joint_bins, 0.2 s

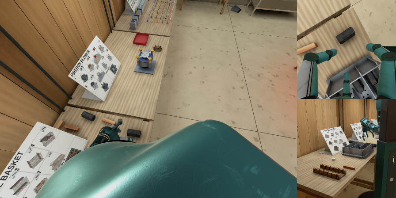R joints -17 -16 130 -42 -85 -153, 318 -53 138, -4 -35 -94, -91 40 -11, 95, tips 0 -37 152, 57 33 152, -57 33 152. Torso joints 834. Base. Camera 79 -46 853, 38 -35 -86, -67 -74 0

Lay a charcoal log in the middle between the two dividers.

162 129 127 146 139 125 164 128 128 128 128 128 128 128 128 128 128 128 128 128
